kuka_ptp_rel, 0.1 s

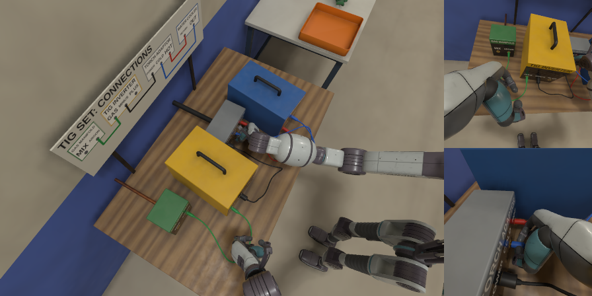R joints 43 4 -24 74 -17 -91 127, 840 -158 47, 53 16 -83, -9 -97 -24, 1, tips 24 42 133, 27 71 135, 9 56 79. L joints 45 71 -37 117 85 -71 66, 553 292 274, -29 -60 -75, -86 -18 48, 11, tips 24 -36 133, 26 -81 135, 9 -54 93. Torso joints 562. Base. Camera 648 390 1211, 19 -35 -92, -88 -48 0

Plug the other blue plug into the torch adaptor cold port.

R: PTP_REL {A1 0.11, A2 0.02, A3 0.05, A4 -0.22, A5 0.05, A6 0.14, A7 -0.03}
R: GRIP(0.0)
L: GRIP(11.7)
